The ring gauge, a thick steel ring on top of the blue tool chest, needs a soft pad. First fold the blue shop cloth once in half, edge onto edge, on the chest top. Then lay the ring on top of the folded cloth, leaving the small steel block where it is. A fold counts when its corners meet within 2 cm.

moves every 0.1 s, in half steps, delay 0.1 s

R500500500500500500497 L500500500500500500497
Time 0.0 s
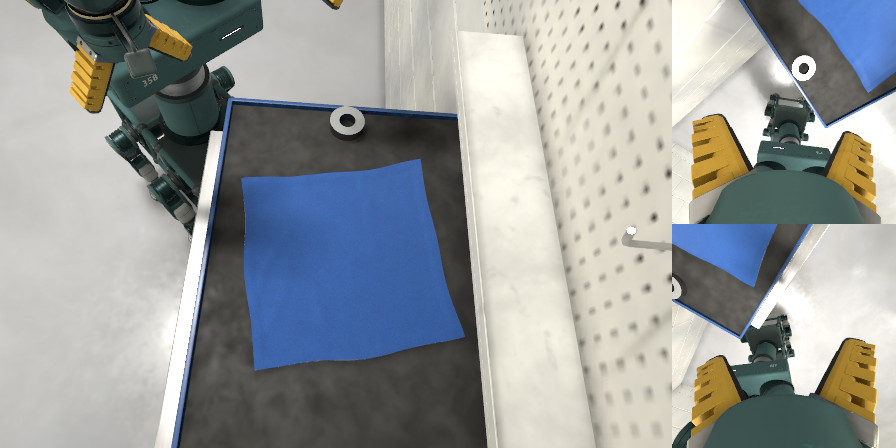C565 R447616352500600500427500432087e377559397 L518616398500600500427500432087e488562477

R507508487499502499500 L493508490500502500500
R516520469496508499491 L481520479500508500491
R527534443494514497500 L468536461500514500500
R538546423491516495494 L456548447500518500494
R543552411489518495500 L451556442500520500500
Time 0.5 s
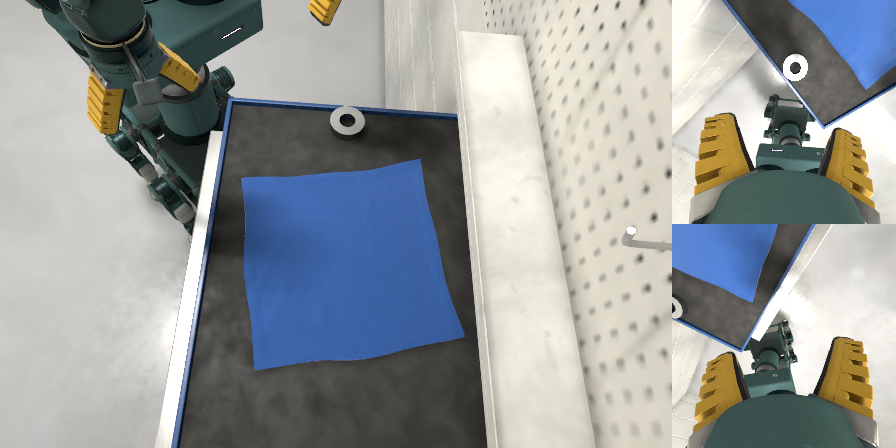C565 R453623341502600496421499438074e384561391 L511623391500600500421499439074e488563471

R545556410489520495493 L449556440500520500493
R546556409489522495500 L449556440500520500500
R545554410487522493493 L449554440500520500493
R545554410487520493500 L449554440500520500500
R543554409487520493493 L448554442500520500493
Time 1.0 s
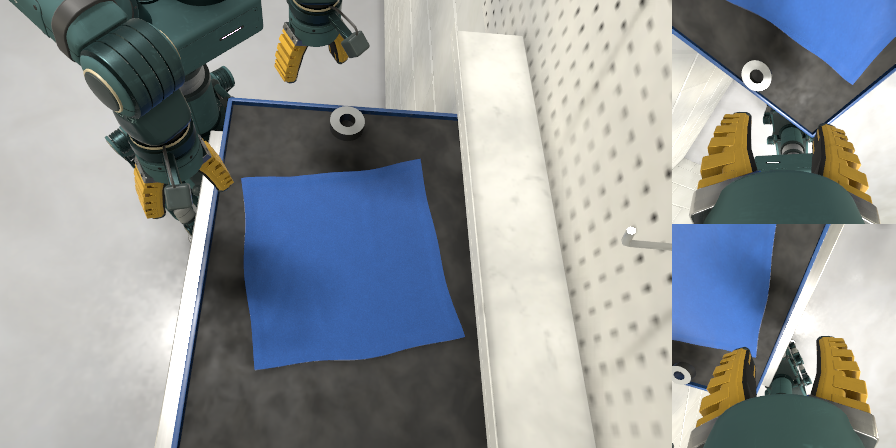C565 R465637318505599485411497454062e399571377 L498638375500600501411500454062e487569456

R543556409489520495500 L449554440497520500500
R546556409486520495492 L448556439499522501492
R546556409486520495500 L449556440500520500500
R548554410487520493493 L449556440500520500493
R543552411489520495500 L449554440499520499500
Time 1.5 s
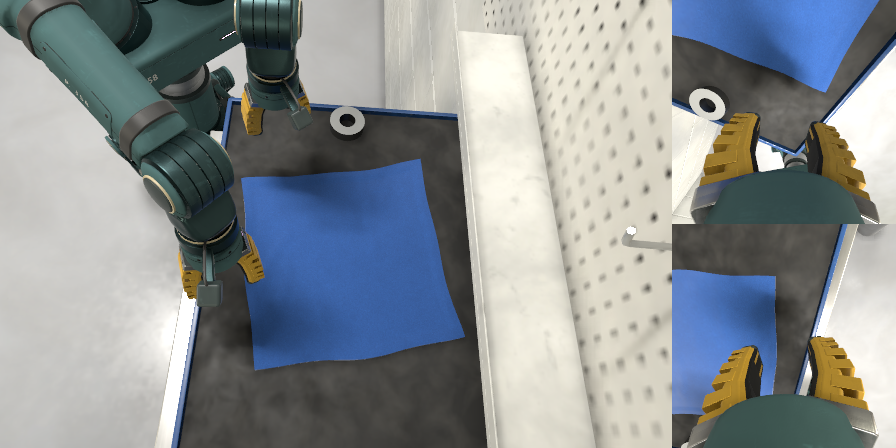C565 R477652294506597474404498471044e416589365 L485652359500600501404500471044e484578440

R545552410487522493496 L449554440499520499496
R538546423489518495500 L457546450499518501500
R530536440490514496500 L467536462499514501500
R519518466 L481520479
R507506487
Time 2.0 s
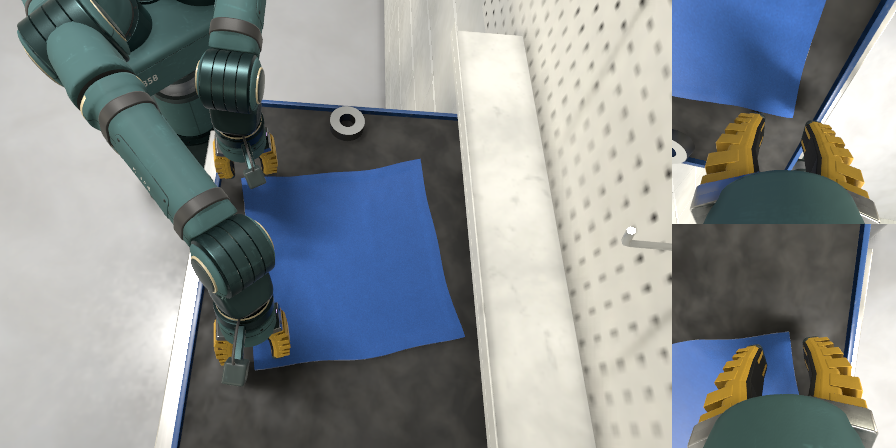C565 R486662276505594467401500485042e430614358 L475663348500600500401500485042e480587428

L499500499500500500500
hold
hold
R501516499499500499500 L500516500
R506540497 L501538499
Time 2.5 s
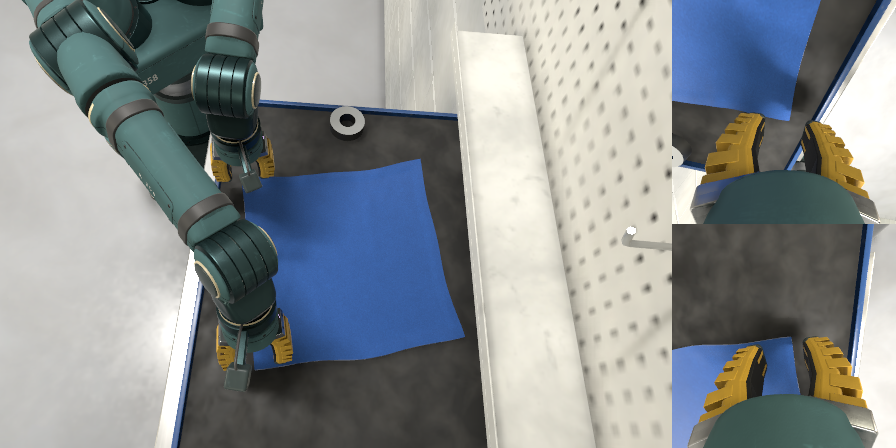C565 R486663276505594466401500485042e430614358 L475664347500600500401500485042e480588427

R504552496497500500500 L501552496
R503550497 L503548497500498500500
R500534500 L501534499
R500522503499498499485 L499522501499500499485
R501514501 L500512500
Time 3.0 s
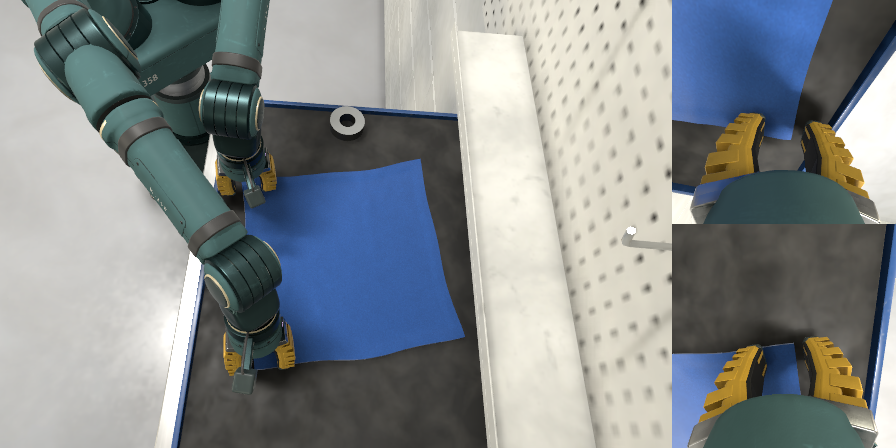C565 R487674276506593464401500484042e431617357 L475675347500600500401500484042e480592424

R503506500500500500472 L503506500500500500472
R504502501 L506504500
R506504500501500501466 L506504500501500501490
R504502498500500500500 L503502500500500500492
R504502498 L503502500500500500493
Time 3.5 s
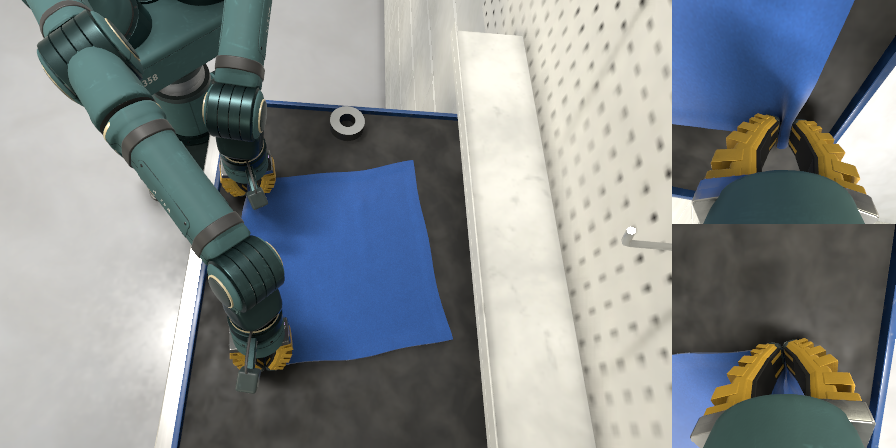C565 R488674276506593464401500484000e431618357 L476675347500600500401500484009e481592424

R506502500 L504502501500500500495
R507504501 L506502500
R504502501
R500500500 L500498500
R493490502500502500500 L499490501500502500500
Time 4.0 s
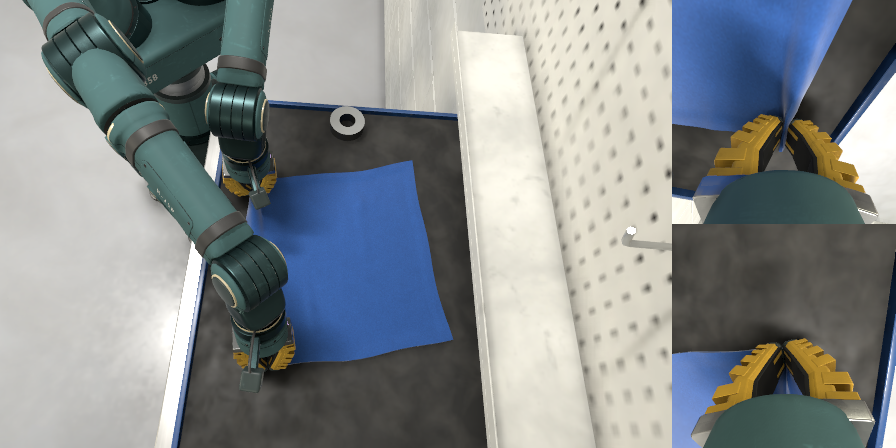C565 R488674276506593464401500484000e432619358 L477675347500600500401500484004e481592424

R486476509500504500500 L496476504500504500500
R478460517500506500500 L495460511500506500500
R468446525500508500500 L490446519500508500500
R455444532500512500500 L489444526500512500500
R444448541500518500500 L489448534500518500500
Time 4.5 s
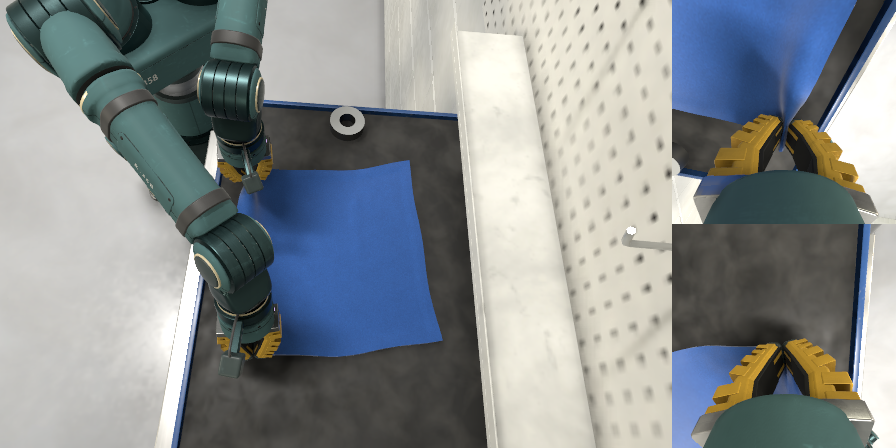C565 R482664281504593464400500491000e426602361 L475665351500600500400500491004e481585429

R436452547500522500500 L491452544500522500500
R430456552501524501500e448416536 L491456550500526500500
R430462558501526501500 L495462554501526501500
R433468564501528501500 L498468554501528501500
R436470569501530501500 L505472558500528500500
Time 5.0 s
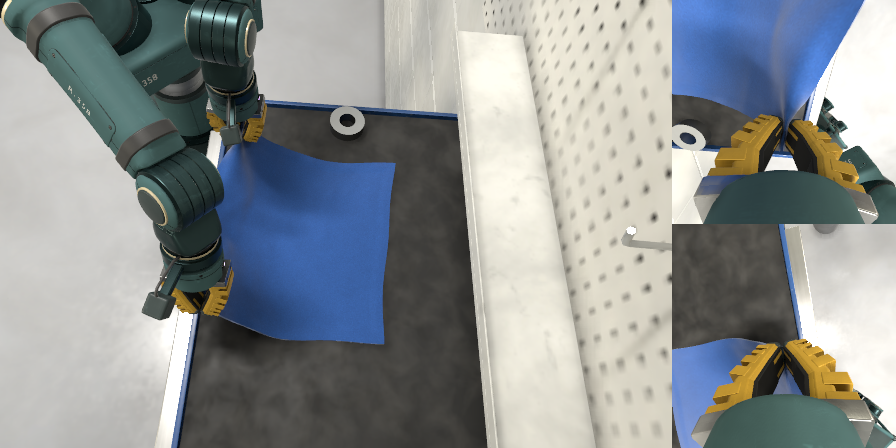C565 R464653295496593464401500513000e413579372 L473654364500600500401500514004e483575442

R441474573501530501500 L511476561500528500500
R450480566500526500500 L511482552501526501500
R464488549500520500500 L511488538501520501500
R481494526501512501500 L506494520501512499500
R493498510
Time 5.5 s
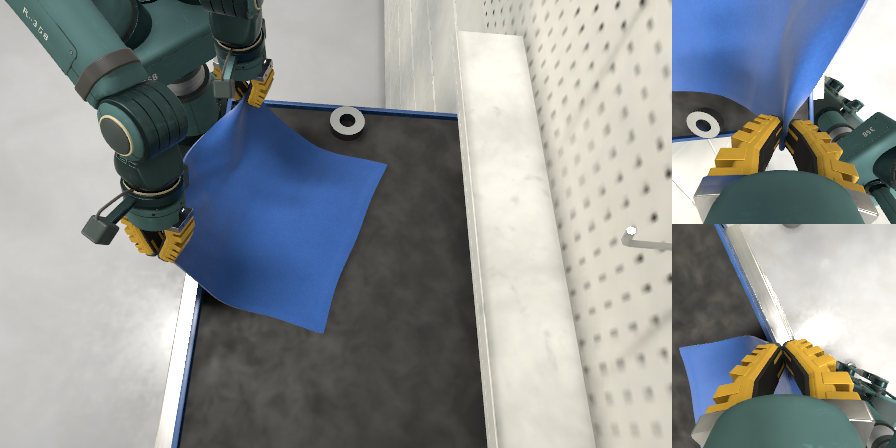C565 R453649309489593465405501532000e404569382 L476649376500600500406500533004e486569453

R499500501501502501500 L500500500
L500500500501500501500
hold
hold
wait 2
R518490495498500496500 L520490494498500496500
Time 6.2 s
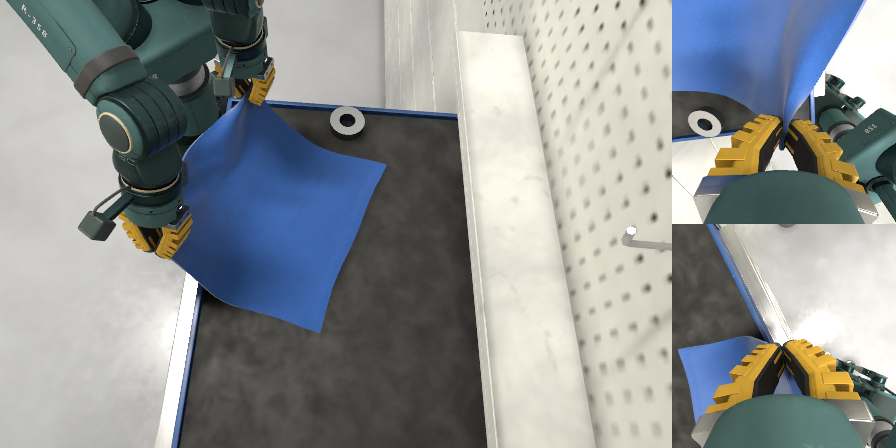C565 R452649309488593466406500533000e404569382 L476649376500600501406500534004e486569453

R541478489498502490500 L539478488497500492500
R565472482497502486500 L563474480495502487500
R579476476495502485500 L579478476494502483500
R586494471495500482500 L586494471493502482500e517514494
R588514468492500479500 L587512470491500480500
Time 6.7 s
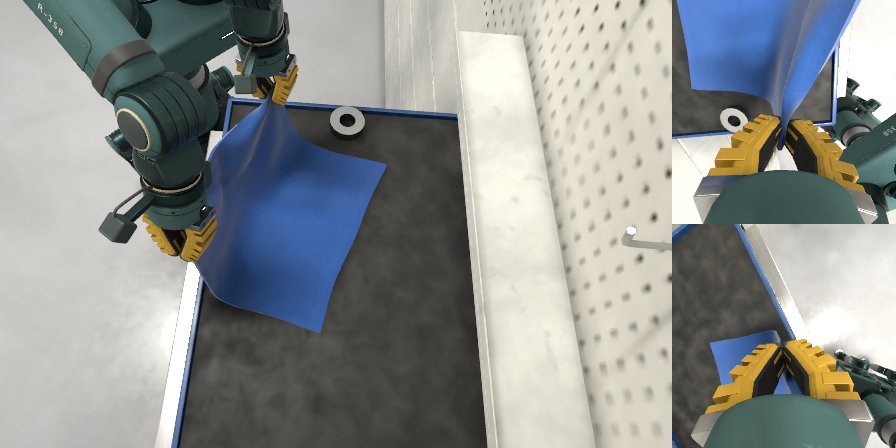C565 R467643305497593464407511534000e412573380 L490644371510599497407511534004e488571453

R584532467492500479500 L583532471492500479500
R581542470494500480500 L579540473494500480500
R570548473495500485500 L570548476494500486500
R560548478494500489500 L560548478494500489500
R549548483496498493500 L548548482
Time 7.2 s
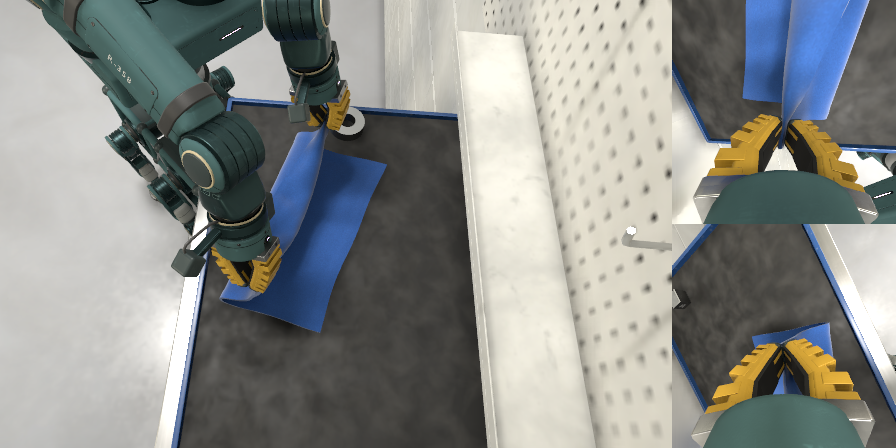C565 R487653298512591460410527534000e424585373 L510654364525597491409526533004e492577447

R541552486 L539550485498500496500
R535554487498500496500 L538554486498500496500
R534554485 L535554487
R527542490 L527542490
R520530494499500499525 L518530493499500499522
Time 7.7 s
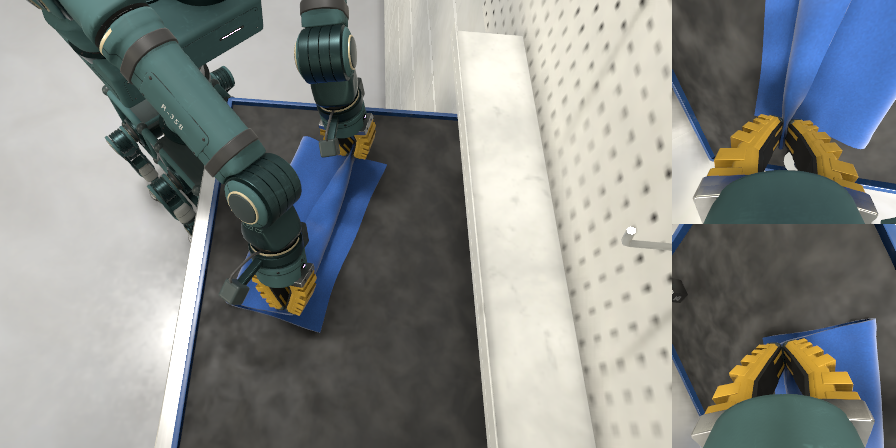C565 R498666294515590458410530533000e432596370 L521667360528596490410530533004e496585441

R511512497
R503500500499500499540 L501500499499500499540
R500494500500500500540 L500494500499500499540
R500494500500500500522 L500494500500500500518
R500494500 L500492500
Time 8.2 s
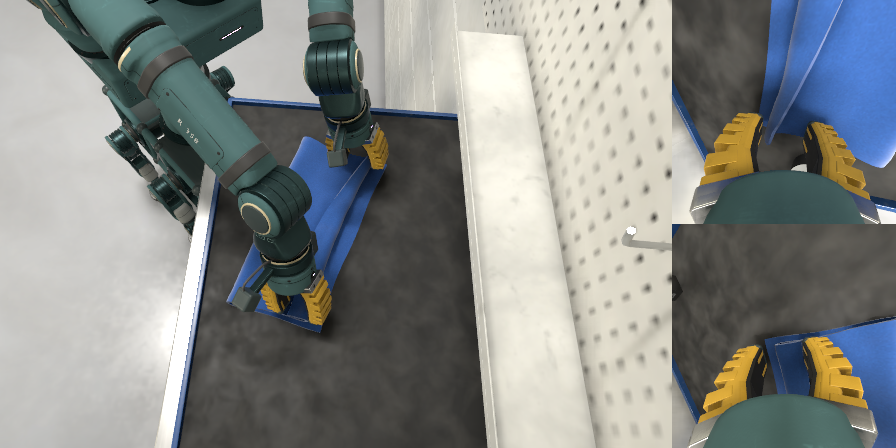C565 R500668293515589458411531533051e433598369 L522669360529595489411531533052e497585440

R500490500501498499500 L500488500
R499478501514494494500 L497478500
R496468502527492490500 L493468502
R487452502534490488500 L487452505
R480442506534488488500 L482442507
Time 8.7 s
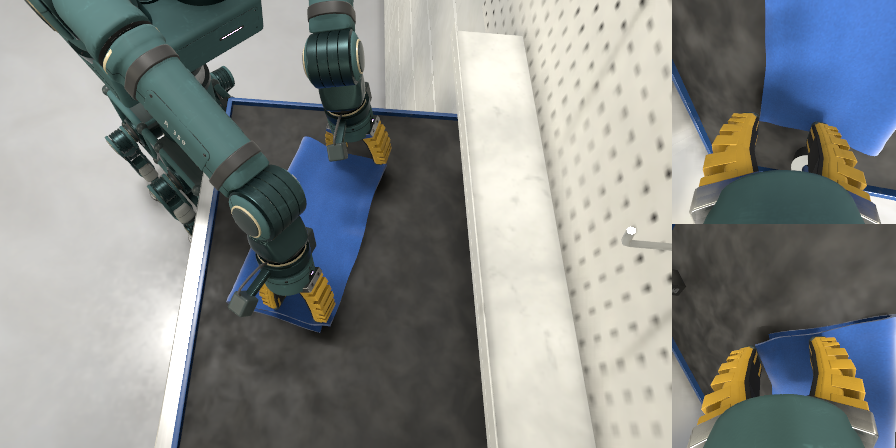C565 R499663294521593470411531533052e428598365 L521663360529595490411530533052e495582442

R476440510527490490500 L476442510
R475450512521492492500 L473450510
R485470507 L483472506
R493492502504498498500
L500500500
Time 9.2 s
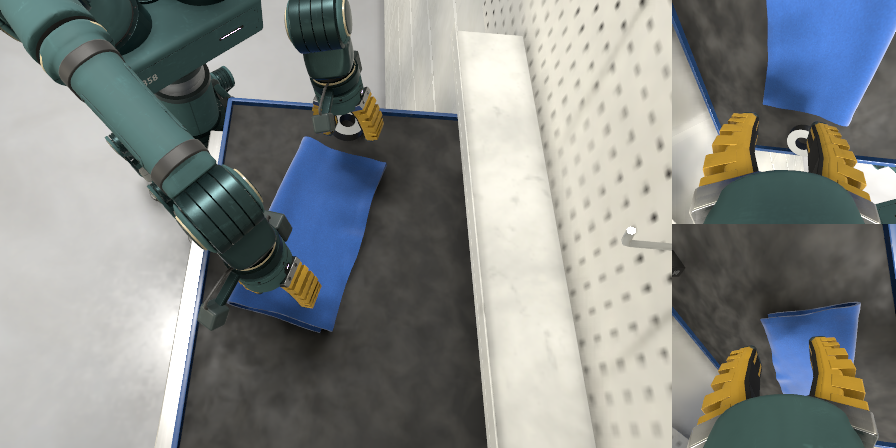C565 R494650296529595489411531532052e421597362 L516652362529595489411531533052e492577446

hold
hold
L500500500
R493506502502500504496
R476518508506500511506
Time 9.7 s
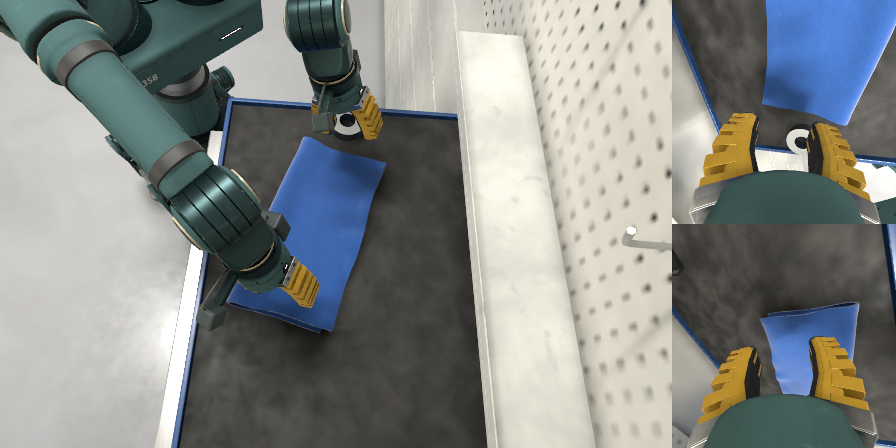C565 R494651296529595489411531532052e421597362 L516652362529595490411530533052e492577446

R456534514509500520490
R441546518509500528500
R435556521511500532500
R440558520512500531497
R459556514509500522500e501516490
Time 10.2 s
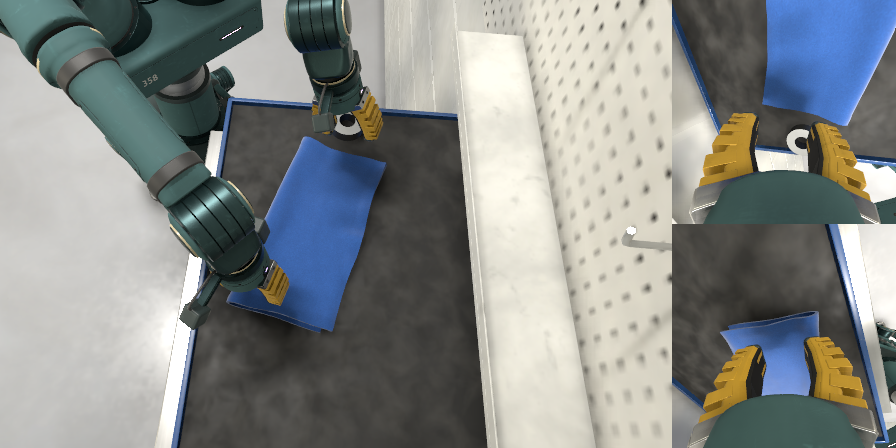C565 R481662300508600497406508534042e420596362 L516652362529595490411530533052e492577446

R479554508505500513500
R493542502
R497532500
R500518500500500500485
R503508500
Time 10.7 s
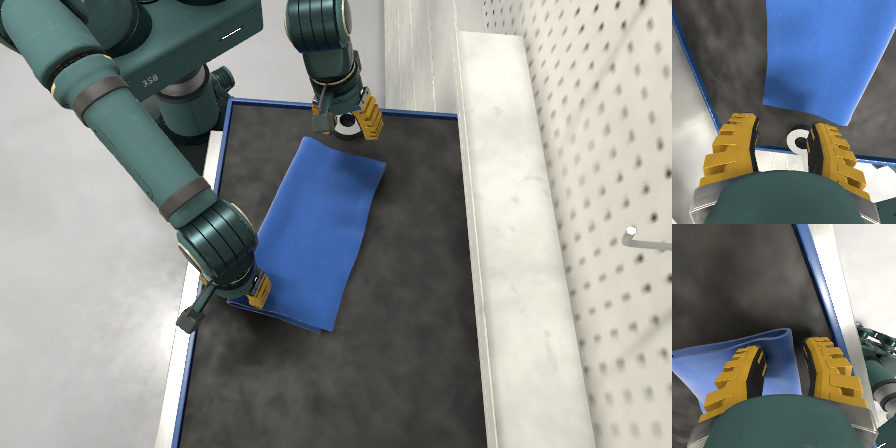C565 R477673301500600500406500534038e421599360 L516652362529595490411530533052e492577446

R506502497500500500484
R510500496
R510500496500500500492
R511502497500500500492
R511502497500500500495
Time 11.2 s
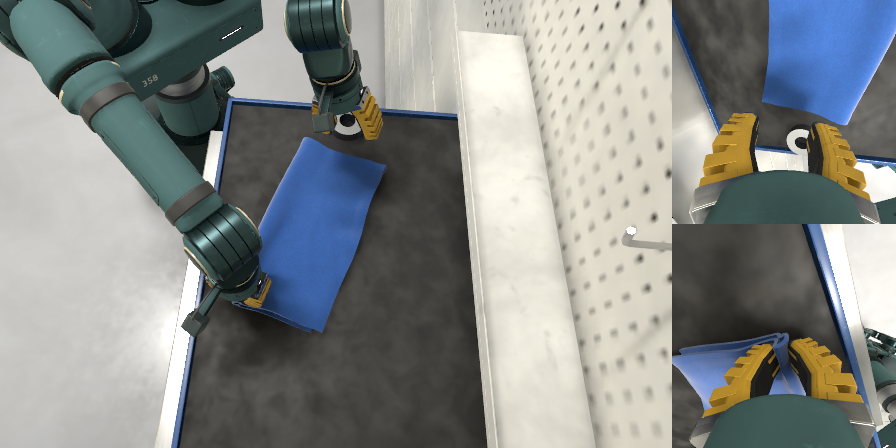C565 R478674300500600500406500534008e423601360 L516652362529595490411530533052e492577446

R508500497
R506498497
R501498499
R500494500
R496490502
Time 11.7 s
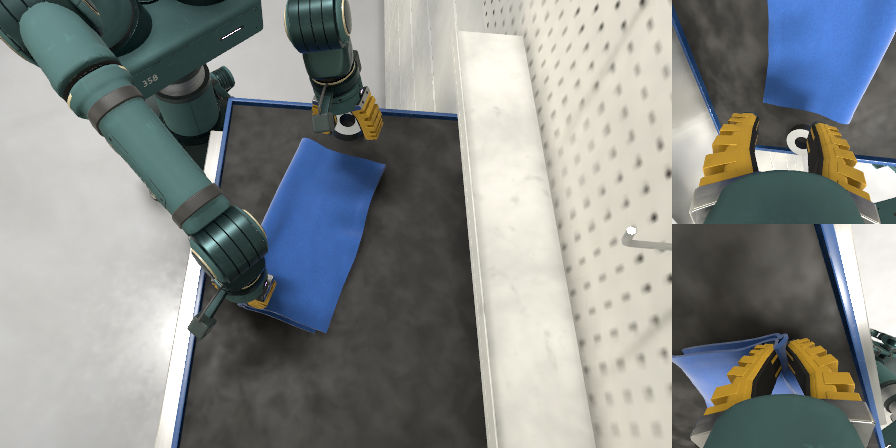C565 R480673300500600500406500534005e424602360 L516652362529595490411530533052e492577446

R493488502
R490492502
R492494503
hold
hold
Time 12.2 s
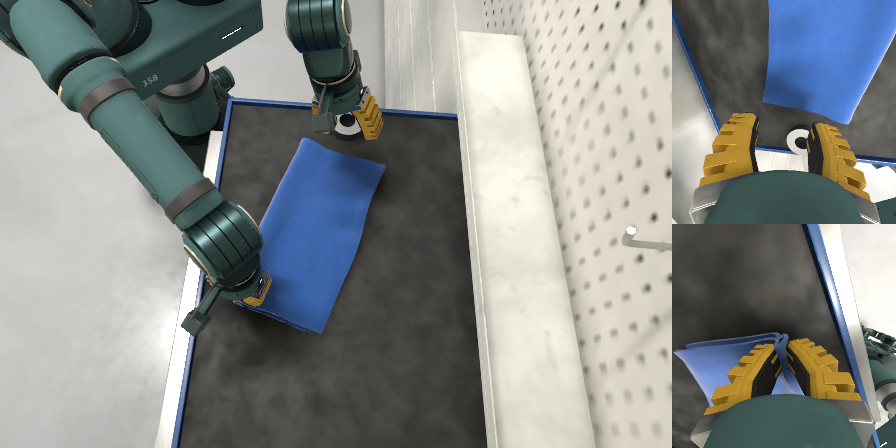C565 R478671301500600500406500534005e422600360 L516652362529595490411530533052e492577446

hold
R493502502
R487500505
R486500503
R489498503
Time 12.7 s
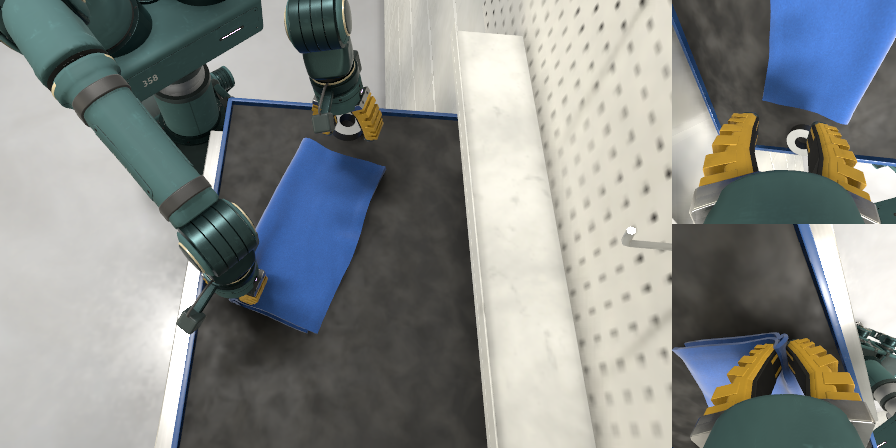C565 R476671301500600500406500534005e420598361 L516652362529595490411530533052e492577446

hold
R497500500
hold
hold
R499500501500500500523
R496500502500500500538
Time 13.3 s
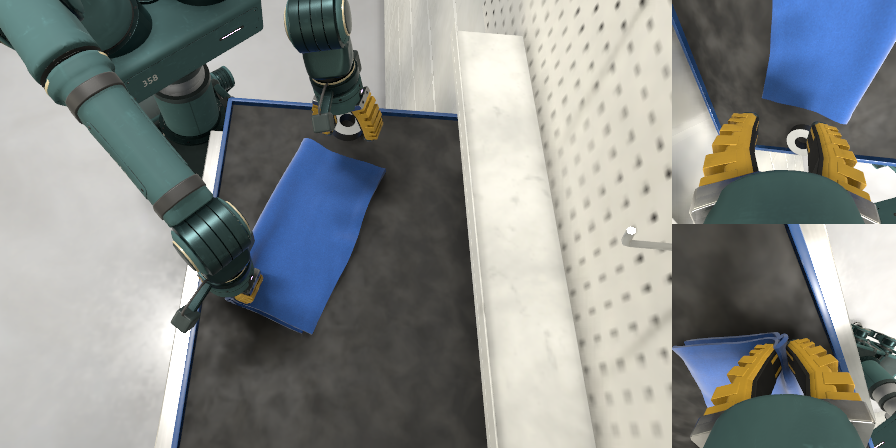C565 R475671301500600500406500534005e420597361 L516652362529595490411530533052e492577446

R492498503
R489494503
R490488504
R492482503500498500500
R493462487496486496500
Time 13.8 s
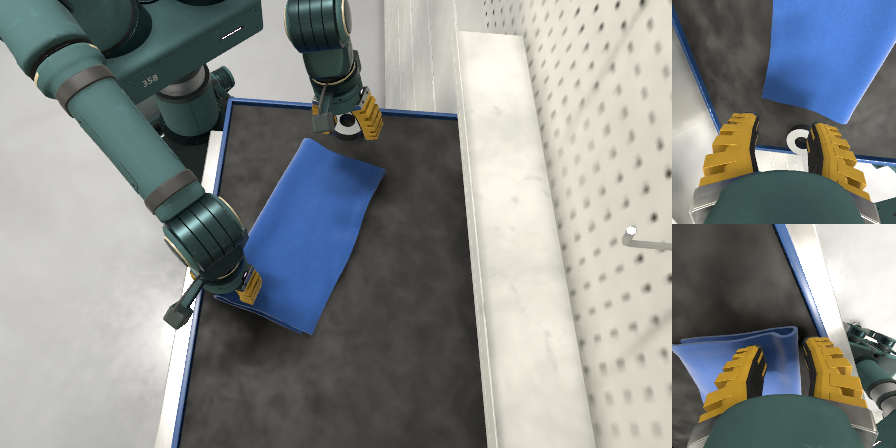C565 R473669302500600500406500534042e418595362 L516652362529595490411530533052e492577446

R494446469490474490500
R495458453486464489500
R497480445483458489500
R497500436480458489500
R499506429479458488500
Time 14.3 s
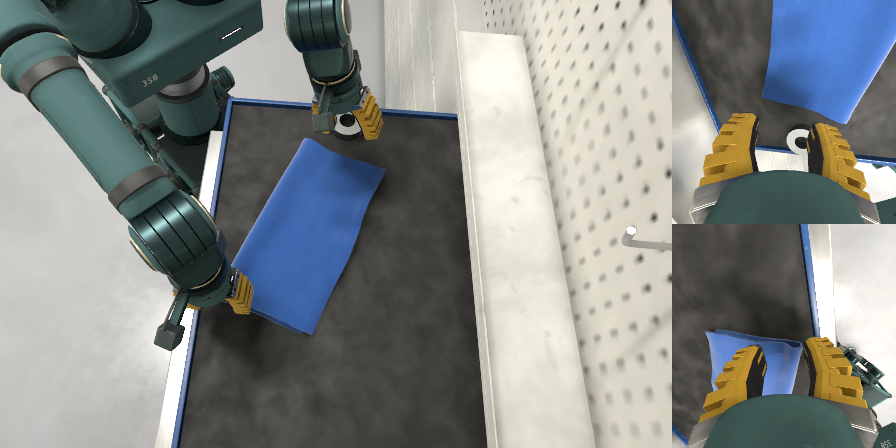C565 R472661290511599488401511502042e413595359 L517652362529595490411530533052e492577446

R497510428479458491500
R497512428479458491500
R499510429477456489500
R497510434479458488500
R497508445483466489500
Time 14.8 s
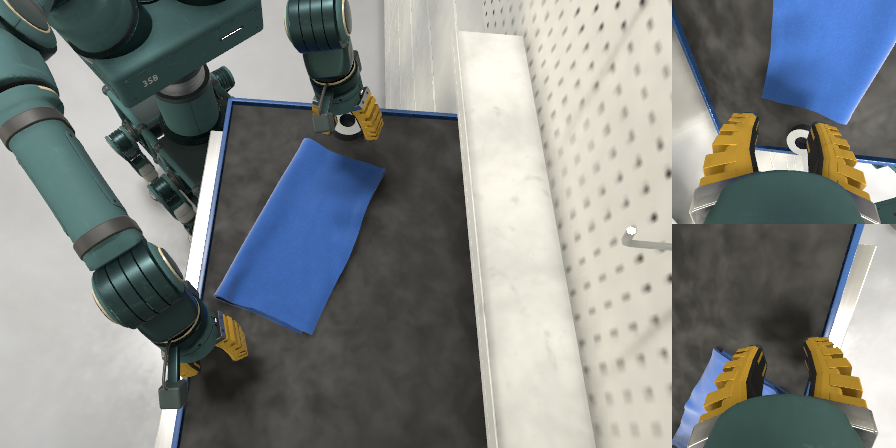C565 R471664272527593477410517461042e410607352 L516652362529595490411531533052e492577446

R498506462489478495500
R500502480493488499500
hold
R500500500499500499500
hold
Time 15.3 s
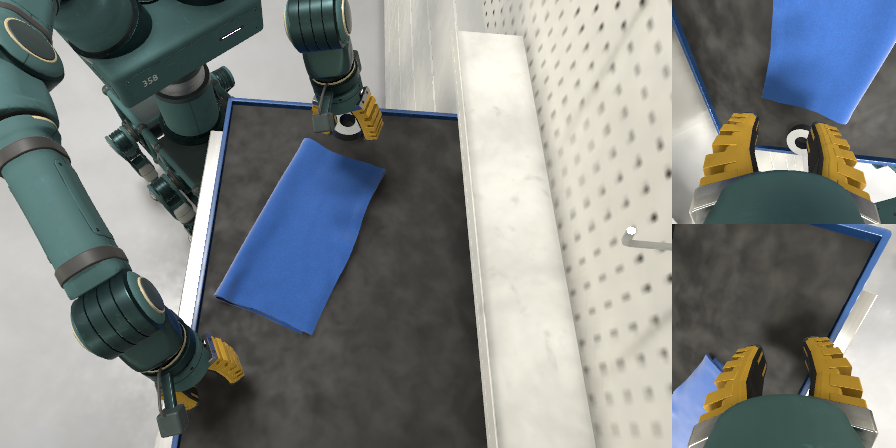C565 R470664267532591475415517451042e410612349 L516652362529595490411531533052e492577446

hold
R508492527501504501503 L507504504499498501500
R512484556503506506505 L514508511497494503500
R519474590503508508500 L524514521497490503500
R521474608503512511506 L529516525496486504500
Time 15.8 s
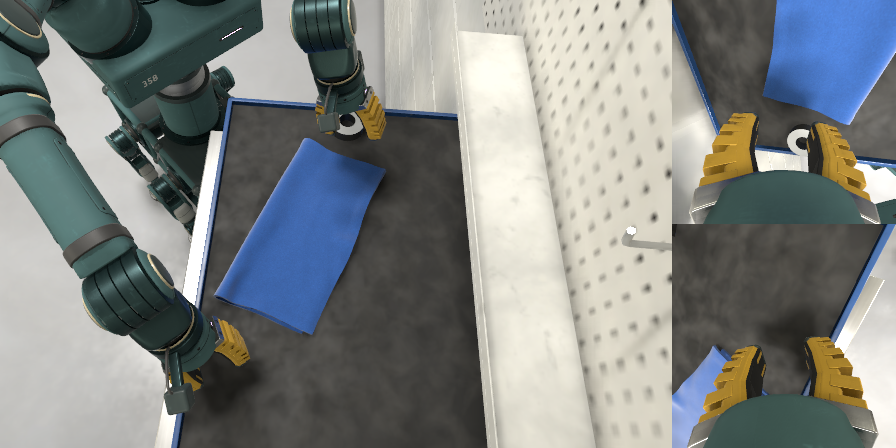C565 R473662277529593475412515454048e408600354 L519653364528595490409530529052e494577448

R524476620503512511500 L532520525496486507500
R525480621505512513500e503424558 L535518528496486507500
R527488625506514511500 L535516528497486506500
R525494624505514513500 L530512523494486506500
R527500625506514514500 L529514522494486506500
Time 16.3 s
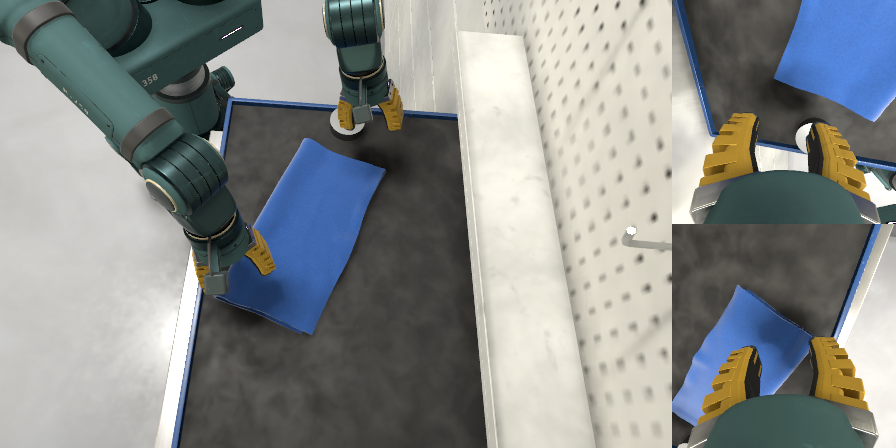C565 R479657310516595475406507465051e409580370 L527658371524597489404525515052e498577452

R527500625506514514500 L530514523496484507500
R528502627505514513500 L530514523496484507500
R525504627505514513500 L530514523494486506500
R525506627505514513500 L529514522494486506500
R527510625506514514500 L529514522496484507500
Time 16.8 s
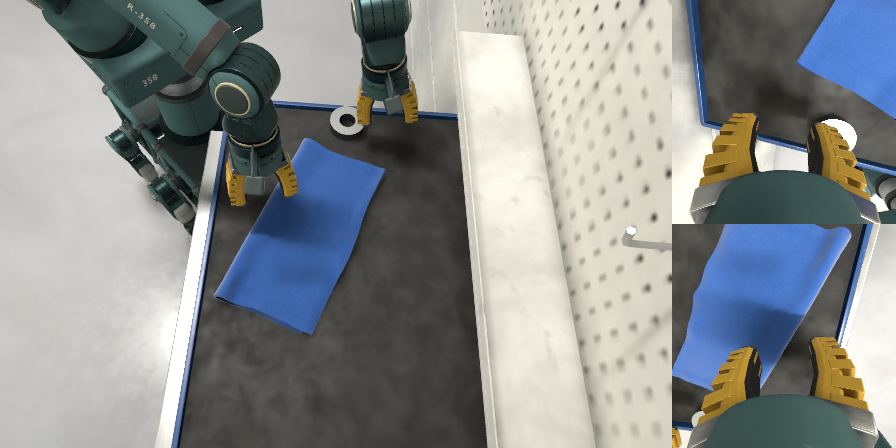C565 R485658343502597477403497478051e415571384 L535662377520597488402520501052e502578456

R528518618506512511500 L530518523497486506500
R523526608504510510500 L533520523496488504500
R521534606504510510500 L530522523496488504500
R519540601504510510500 L527522523497488506500
R517536580503508508500e537512519 L520520517499492504500
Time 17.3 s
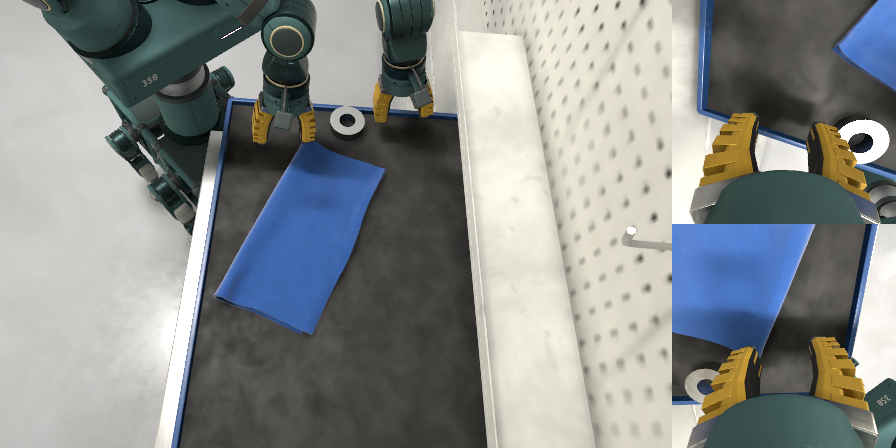C565 R491665372491598481401489488051e426571394 L543667383516598487402515489052e506580459

R511524552503506506500 L514512511499494501500
R505512527 L506506503499496501500
hold
L500500500
hold
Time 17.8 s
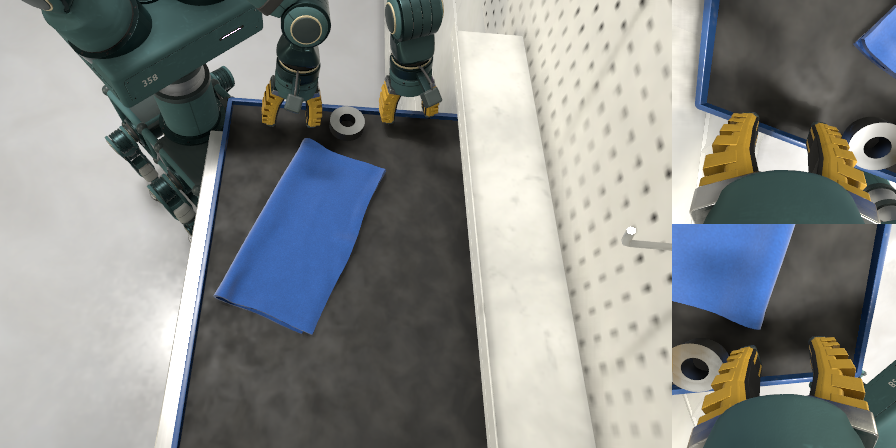C565 R493669379488598483401486490051e429572396 L545669384515598487402513486052e507581459

hold
hold
R514518500 L483520498
R525536499 L469536495
R530532501 L467532494
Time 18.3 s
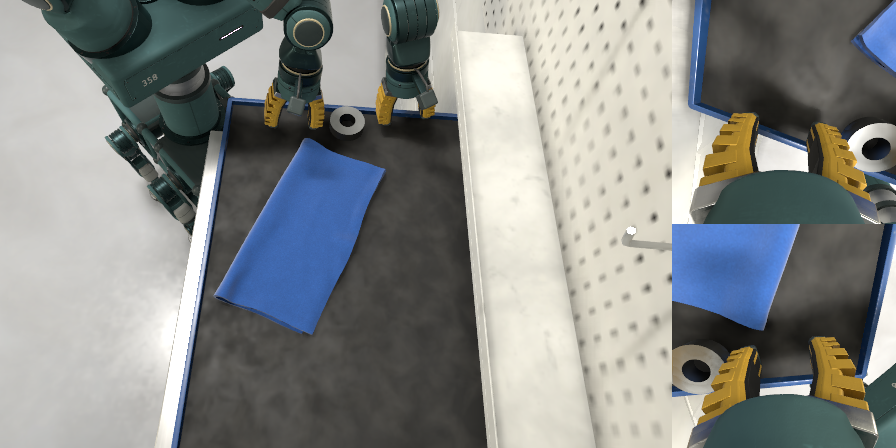C565 R495672379488598483401486490051e432575395 L542672384515598487402513486052e507581458

R527516501 L472516495
R521504504 L477504498
R516500504 L483500498
R511488503 L493488499
R509474503 L494474497
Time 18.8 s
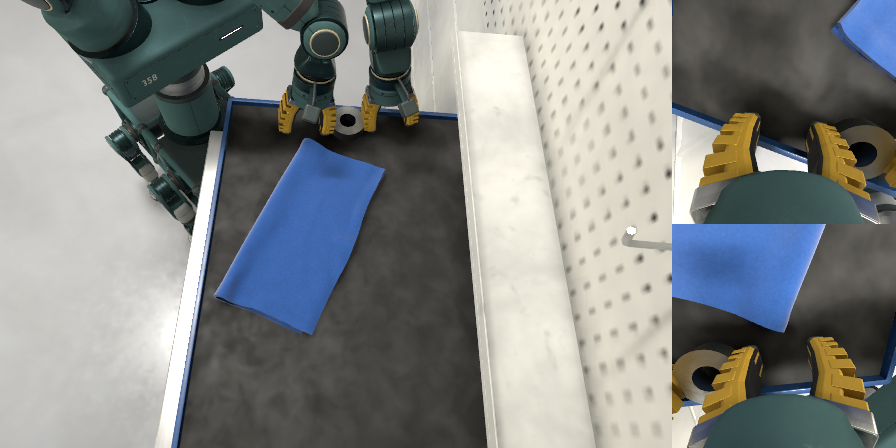C565 R500674379487598483402486490049e436577396 L537674383516598487402514486050e505580457

R504454504 L493454496
R502444504 L491444497
R504458504 L494460497e498490517
L494484497
hold
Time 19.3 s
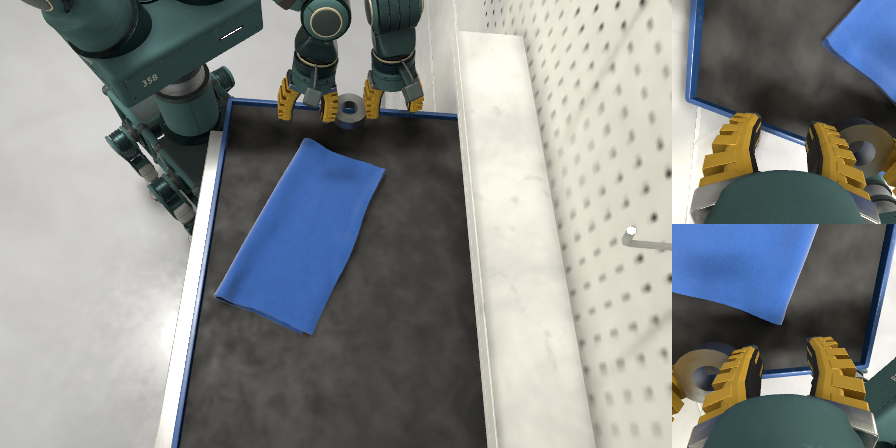C565 R500665379487598483402486490049e433574397 L537665383516598487402514486049e504577460

hold
hold
hold
R506496500 L494496494
R500494483500496497500 L488494480499496501500
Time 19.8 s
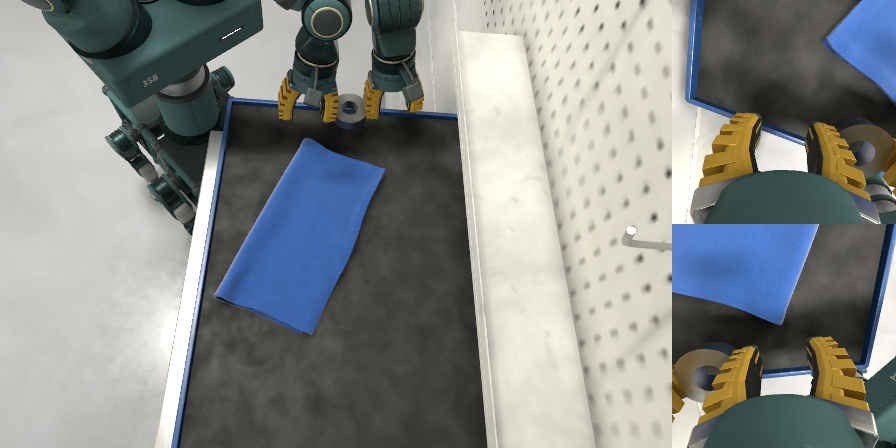C565 R500665379487598483402485490048e433574397 L537665383516598487402514486049e504577460

R494492461500492497500 L481492465499494501500
R487488438500490497500 L475492445501490501500
R486486422500488497500 L469490431501488501500
R483486414501486499500 L467488424499486501500
R483488411501484499500 L466488423499486501500
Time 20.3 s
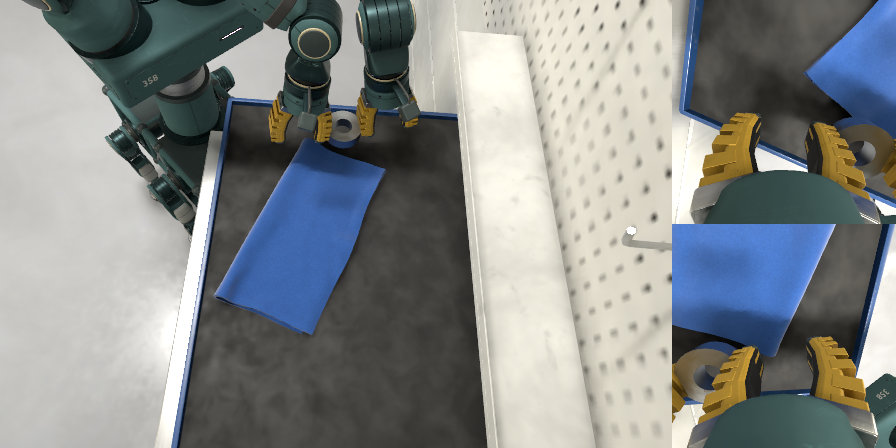C565 R496663363489598482403485482048e428575390 L532663370517598488404514477049e501581450

R483492411500484497500 L467492424499486501500
R483496411500486497500 L466498423499486501500
R483500414499486499500 L466502423499486501500
R481504416499486499500 L466506423499486501500
R483510420500486497500 L466510429499486501500
